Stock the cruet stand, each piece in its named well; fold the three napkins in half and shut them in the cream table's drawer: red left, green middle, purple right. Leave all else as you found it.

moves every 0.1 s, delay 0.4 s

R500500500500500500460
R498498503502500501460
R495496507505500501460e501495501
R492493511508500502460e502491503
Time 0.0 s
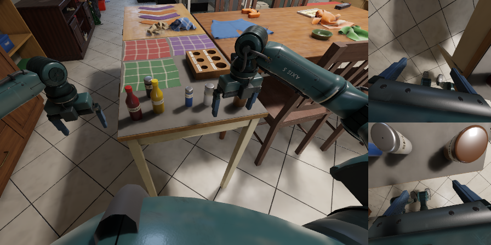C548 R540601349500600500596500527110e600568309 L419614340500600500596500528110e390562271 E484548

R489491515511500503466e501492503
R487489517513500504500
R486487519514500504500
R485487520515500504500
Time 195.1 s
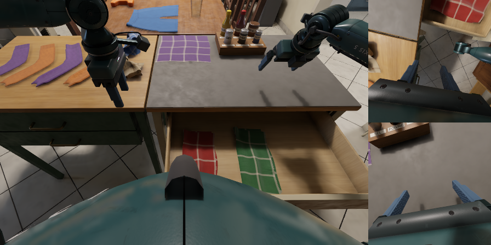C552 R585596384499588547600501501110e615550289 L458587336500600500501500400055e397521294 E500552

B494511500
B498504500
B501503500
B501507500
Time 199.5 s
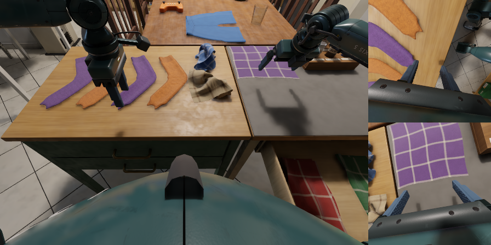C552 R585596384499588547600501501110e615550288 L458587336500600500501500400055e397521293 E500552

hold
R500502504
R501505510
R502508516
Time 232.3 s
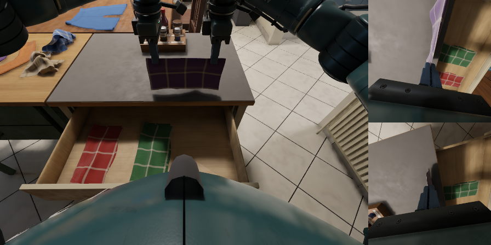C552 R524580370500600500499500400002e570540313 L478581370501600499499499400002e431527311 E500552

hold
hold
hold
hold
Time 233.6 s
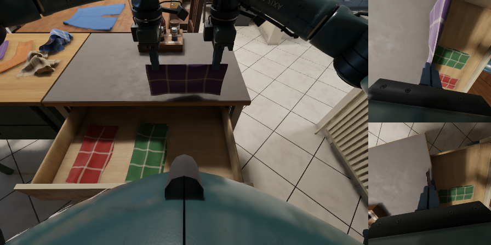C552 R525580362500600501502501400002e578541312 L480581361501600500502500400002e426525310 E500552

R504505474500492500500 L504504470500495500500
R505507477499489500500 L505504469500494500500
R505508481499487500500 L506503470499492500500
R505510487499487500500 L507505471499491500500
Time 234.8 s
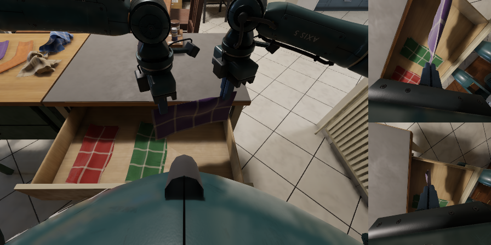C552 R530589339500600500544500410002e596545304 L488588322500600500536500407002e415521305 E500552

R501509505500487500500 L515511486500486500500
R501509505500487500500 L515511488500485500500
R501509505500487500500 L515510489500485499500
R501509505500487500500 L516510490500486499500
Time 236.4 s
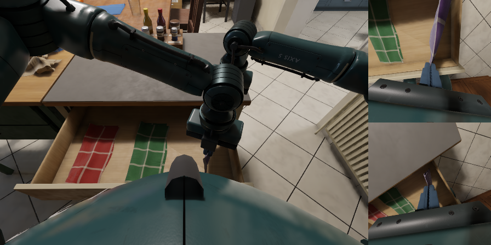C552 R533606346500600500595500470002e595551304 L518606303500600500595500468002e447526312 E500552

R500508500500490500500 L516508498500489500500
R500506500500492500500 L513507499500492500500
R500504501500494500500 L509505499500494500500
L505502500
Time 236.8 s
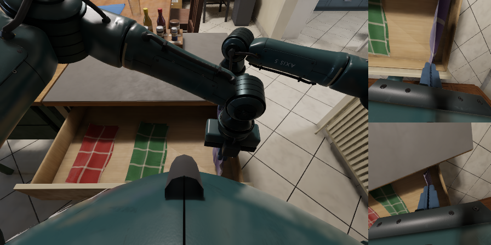C552 R533610347500600500599500489002e595553304 L528610301500600500599500488002e457529312 E500552

hold
R500500500
hold
L500500500
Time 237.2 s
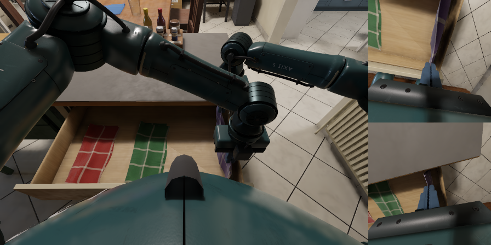C552 R533612347500600500600500500002e594554304 L533613301500600500600500500002e463531311 E500552

hold
hold
hold
hold
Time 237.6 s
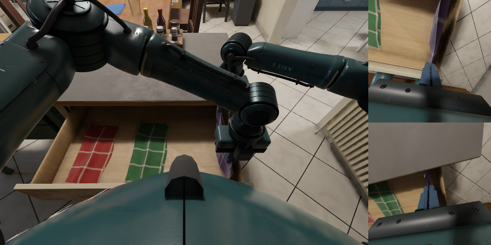C552 R533612347500600500600500500002e594554304 L533613301500600500600500500002e463532311 E500552

hold
R498503500501500500500 L498503500501499500500
R497506500 L497506500502499499500
R495510499502499499500 L495509500502500499500
R494511499503499499500 L494511500502500499500
R492512500503500499500 L493513500503500499500
R492512500503501498500 L492513499503500498500
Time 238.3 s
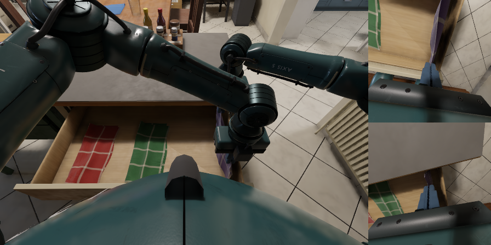C552 R532613347500600501600500499002e594554304 L533614301500600501600500501002e463532311 E500552

R491512500503500497500 L490512500502500497500
R490511500502500497500 L489511500502500496500
R489511500502500496500 L489510500502501496500e489499502
R489510500502500496500 L489509500502501496500
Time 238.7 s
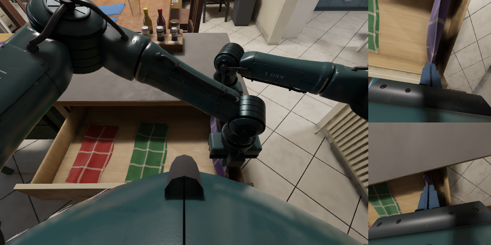C552 R529618347502600505600498500002e592556305 L530619301502600505600498500002e462533311 E500552

R489510500502501496500 L489509500502500496500
R489510500502501496500 L488510500502500496500
R489509500502500495500 L489510499502500496500
R489509500502500495500 L489510499501500496500
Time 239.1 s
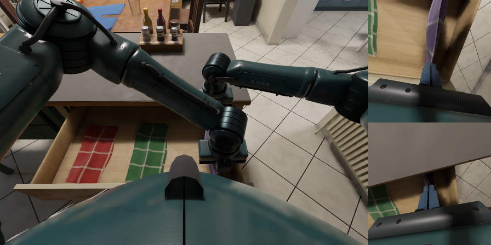C552 R525623347507599508600493500002e587558307 L525624301508599508600492499002e457534312 E500552

R489509500502500496500 L489510500501501495500
R489510500501500496500 L489510500501501495500
R489510500501501495500 L489509500501500495500
R488509500501501495500 L489509500501500495500
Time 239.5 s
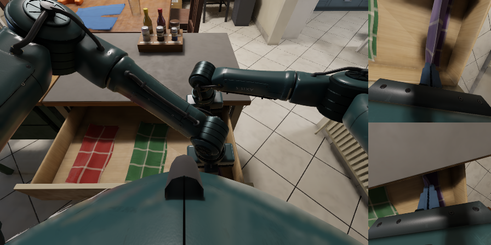C552 R520627347514598511599486498002e580560309 L520628301514598511599486499002e452535313 E500552

R489509499501500495500 L489510499501501495500
R489509499501500495500 L489509499501501495500e483507500
R489509500501501495500 L489509500501501495500
R489509500501501495500 L488509500500500495500
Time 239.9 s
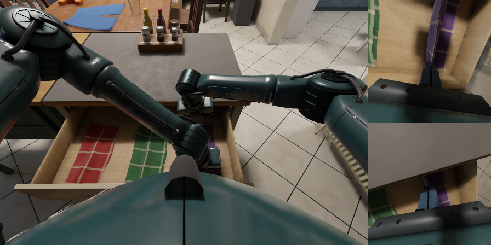C552 R515632347521597512598479497002e572562310 L515632301522597512598478498002e444538314 E500552

R488508501501500496500 L488508500500500496500
R487507501500500496500 L488507500500501496500
R488505500500501496500 L488505500500501497500
R489503500 L489504500500500497500
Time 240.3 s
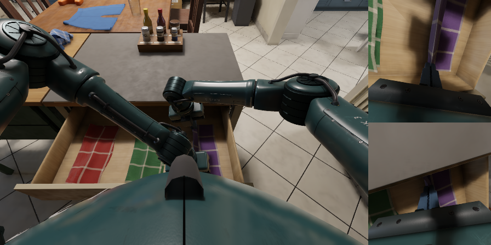C552 R510636346529595513596472496002e562564310 L511637300529595513596471496002e437542313 E500552

R491502500500500499500 L492502500
R493502500500500499500 L493501500500500499500e494499498
hold
hold
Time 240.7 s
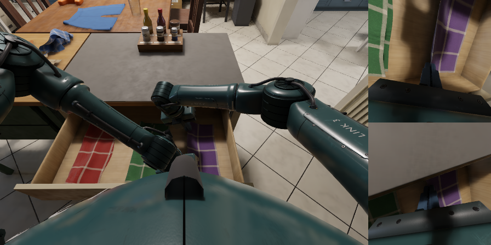C552 R505639347534593513594466495002e552566310 L505639301534593513594466495002e428545312 E500552

L500501500
hold
R499500500500500500518 L500500500500500500518
R498500500 L499500500
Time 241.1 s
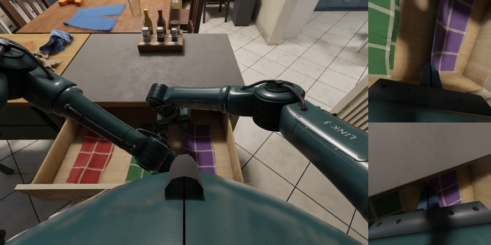C552 R502640347535593513594465495002e548566309 L503640301536592513593464495002e424546311 E500552

R497500500 L497500500
R497500500 L496500500
R497500500 L497500500
L498500500
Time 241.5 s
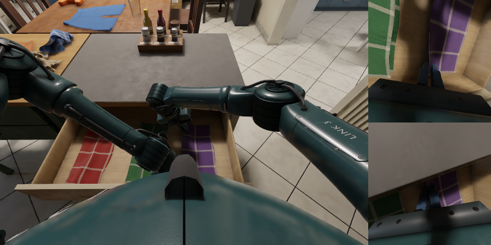C552 R502640347535593513594465495010e548566309 L503641301536592513593464495013e424546311 E500552

hold
hold
hold
R495499500e497504501 L495500500e493503498
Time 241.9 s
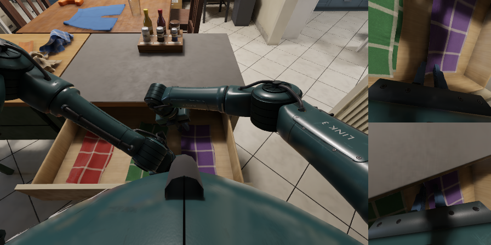C552 R501640347535593513594465495020e546566309 L502641300536592513593464496020e423546310 E500552

R489499499500500501500 L490499500500500501500e486505496
R485497499500500502500 L486497500500500502500e483504494
R485493500500499503500 L485494500500500503500e487496495
R489489500500499505500 L489489499500499505500e498486500
R495483500499499507500 L494483500499499507500
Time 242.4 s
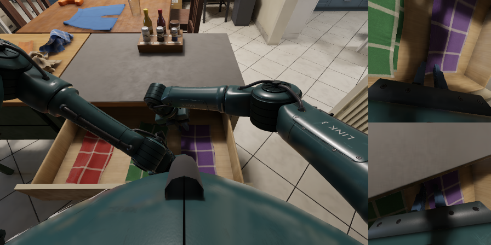C552 R500639347535593513594465495020e546566309 L501640301536592513593465495020e421546310 E500552

R499479500499499508500 L497479499499499509500
R498478499499499509500 L498478499499499509500
R498479500498499508500 L499478499498499508500
R499478501498499507500 L499478500498499507500e512474500
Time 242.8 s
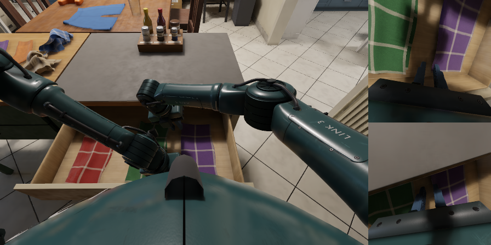C552 R494636346531594513595470496020e544565309 L495637300531594513595469496020e417544309 E500552

R500478501497500506500 L500479501498500506500e510476499
R501478501497500505500 L500478502497500505500e506479497
R500479502497500504500 L501478502496499505500
R500479501496500504500 L501479501496499505500
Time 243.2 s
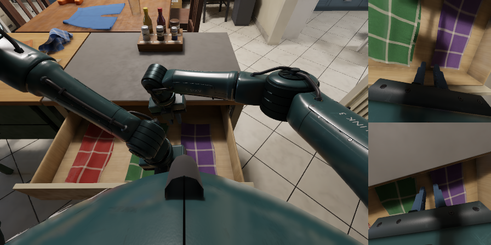C552 R493626346518598512598482498020e552561311 L494627300519598512598481498020e422533310 E500552

R501478501496499505500 L501479501497500505500
R501479501497499505500 L501479501497500505500
R500481501497500504500 L501480501497500504500
R500483501497500504500 L500483501497500504500
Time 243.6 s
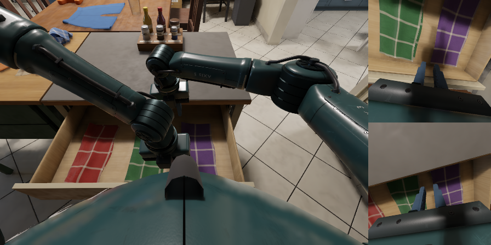C552 R493616347510599508599490499020e557557312 L494616301511599507599489500020e425522309 E500552

R500487501498500503500 L500487501498500503500
R500491500498500502500 L501491500498500502500
R500495500 L500495500
hold
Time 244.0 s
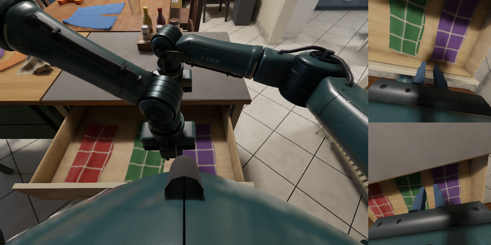C552 R493606347503600503600497500020e559553313 L494607301504600503600496500020e426517308 E500552

R500500500
hold
R501500500500500500540 L500501500500500500480
R505498498500502500540 L499501499500504500500
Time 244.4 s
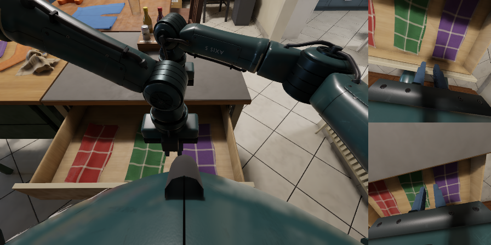C552 R494602347500600500600500500020e561552313 L494603301500600500600500500020e427515307 E500552

R511496496500504500540 L499501498500508500500e502497500
R517493495500506500540 L499502496500511500500e502498500
R522492494500507500540 L499502494501514500500
R525491493500509500540 L499503493500517500500
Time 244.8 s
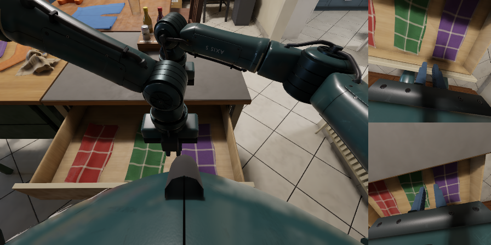C552 R494602347500600500600500500026e561551313 L494603301500600500600500499011e427515307 E500552

R526489492500509500540 L499503493500518500500
R527489492500509500540 L498503493500518500500
R527490492500509500534 L498503493500518500500
R528490491500509500500 L498503493500518500500
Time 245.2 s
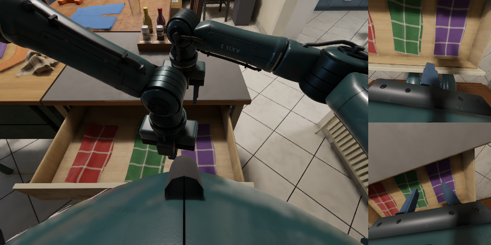C552 R502599345500600500600500490062e568551313 L494604299500600500598500481000e427515307 E500552

R527490491499509500500 L498503493500518500500
R527491490499508500500 L497503492500518500500
R527493490500507500500 L497503492500518500500e502499500
R527494489500505500500e524502488 L496503492500518500500
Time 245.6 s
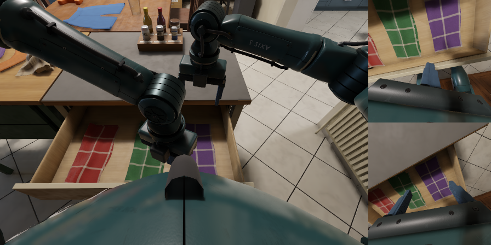C552 R514595341499600501597501476098e581550310 L493605296500600500589500455000e427517308 E500552

R526496489499504500500 L496503491501518500500
R527496489499503499500 L494504490501518500500
R528496489500503499500 L493504489500518501500
R527495488500503500500 L493504489500518501500
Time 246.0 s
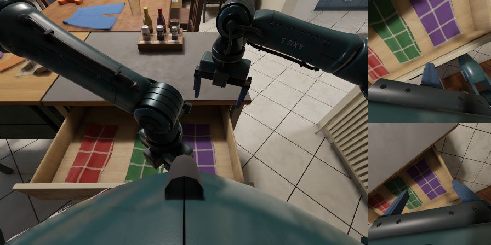C552 R526591337499600501594501465110e592549306 L492607293501600500573500432000e427518308 E500552

R527496488500503500500 L492505489500518500500
R527496488500503500500 L492505489500518500500
R527495488499503500500 L492504488500518500500
R527495488499503500500 L492505488500517500500
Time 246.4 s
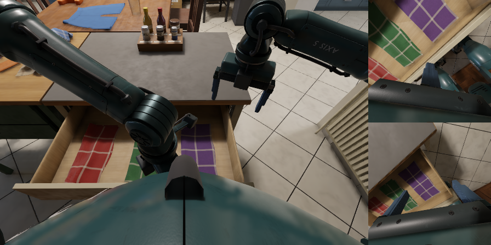C552 R538589332500600501592501460110e603549300 L489609288500600501552500414000e426518308 E500552

R527496489500503500500 L492507489500517500500
R527496489500503500500 L493512489501517500500e505503502
R527495488500503499500 L493518489502516501500
R524496489500502499500 L495525494503510501500
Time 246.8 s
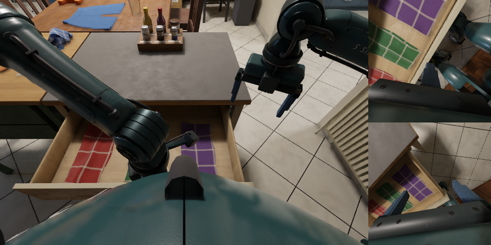C552 R550587327499600501590501456110e613548291 L486611283501600501526501403000e425519308 E500552

R521496491499502500500 L498530498503504500500
R517498493499502500500 L500527500503501500500
R512498495 L500520501503500500500
R506499497 L500510501
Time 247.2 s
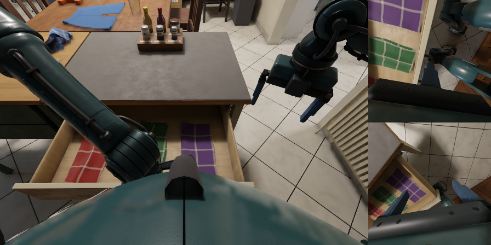C552 R562585322500600501588501452110e622547281 L483617279500600503502503400000e427521309 E500552

hold
hold
L500500504501500500500
L500500509502500500500
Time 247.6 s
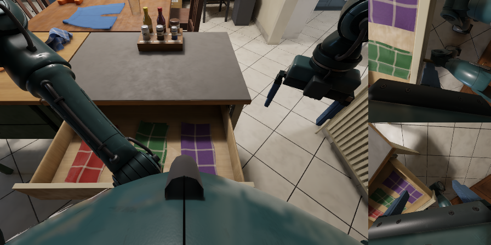C552 R568584319499600501587501450110e626546274 L482627279500600507500507400000e432530312 E500552

L500500514503500500500
L500500517504500500500
L500500521505500500500
L500500523505500500500
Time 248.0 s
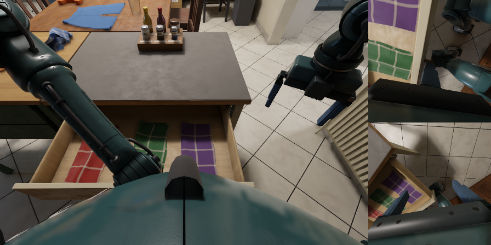C552 R568584319500600500587501450110e627546274 L482627280500600508500508400000e432531312 E500552

L500499523506500500500
L500499524506500500500e499493499
L500499523506500500500e500493499
L500499524507500500500
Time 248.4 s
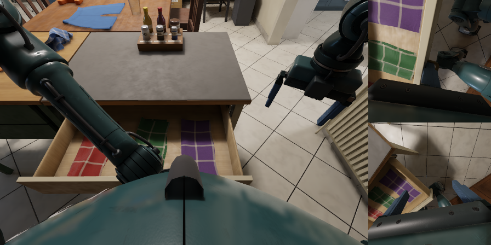C552 R568584319500600500587501450110e627546274 L482627287500599514500514401000e430530312 E500552

L501499524507500500500
L501499524507500500500e494504499
L501499524507500500500e490509499
L501498524507500500500e491508499
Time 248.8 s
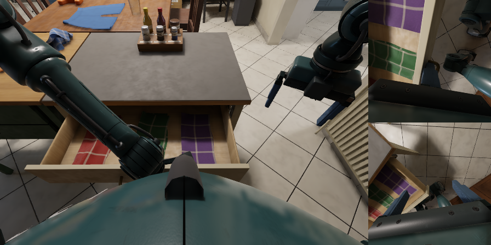C552 R568584319500600501587501450110e627546274 L482628296500598521500521402000e430528311 E500552

L501498525508500500500e491509500
L501498523507500500500e490512499
L501499523507500500500
L500499524507500500500
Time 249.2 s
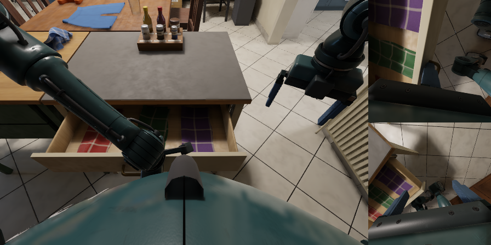C552 R568583319500600500587500450110e627546274 L482627305500595530500530405000e427529311 E500552

L501498524507500500500
L501498523506500500500e495505500
L501498523506500500500e491510499
L501498523505500500500e493508499
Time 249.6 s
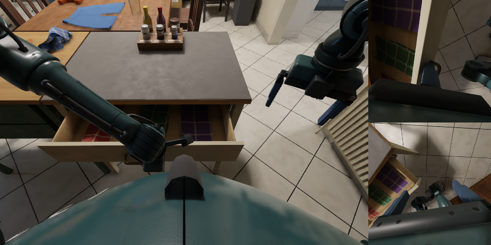C552 R568583319500600500587500450110e627546274 L482627315500592539500539408000e424533310 E500552

L500499523505500500500e497504499
L500499523505500499500e500498500
L500499522504501500500e500498500
L500499523504501500500
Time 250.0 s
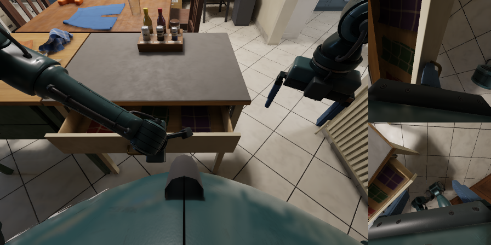C552 R568584319500600501587501450110e627546274 L482628324500589546501546411000e422536310 E500552

L501500522504500500500
L501500522503500500500
L501500522503500500500
L501499521504500500500e499506500
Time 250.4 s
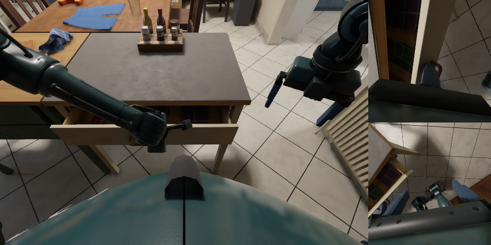C552 R568584319500600501587501450110e627546274 L482628333500586551500551414000e421537310 E500552

L501499520e496511499
L501499518503500500500e496509499
Re500499500 L501499514
L501499510502500500500
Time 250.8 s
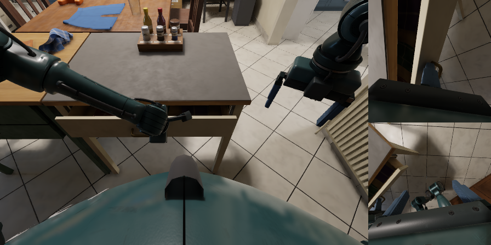C552 R568584319500600501587501450110e627546274 L482628342500584554500554416000e421537310 E500552

hold
hold
hold
L501499502
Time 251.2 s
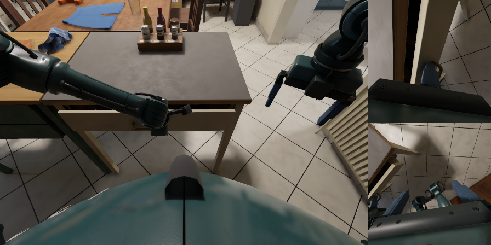C552 R568584319500600500587501450110e627546274 L482627348499583556500556417000e420540310 E500552

L501499504
L501499506
L501499507
L501499507
L501499507
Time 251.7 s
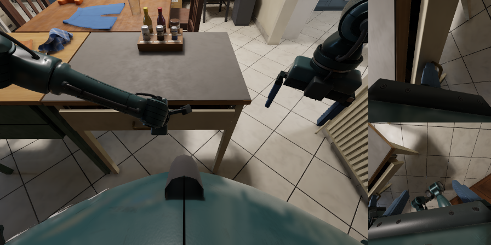C552 R568584319500600500587501450110e627546274 L482627349499582557500557418000e421540310 E500552

L501499507
L501499507
L501499507
L501499506
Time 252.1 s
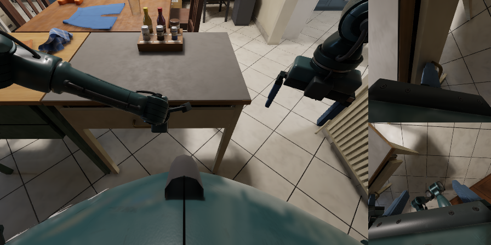C552 R568584319500600500587501450110e627546274 L482627352499582557500557418000e421540310 E500552

L501499506
L501499507
L501499507
L501499507
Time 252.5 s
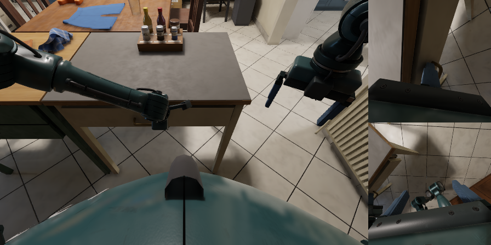C552 R568584319500600500587501450110e627546274 L482627354499582557500557418000e421540310 E500552

L501499507
L501499507
L501499507
L501499509
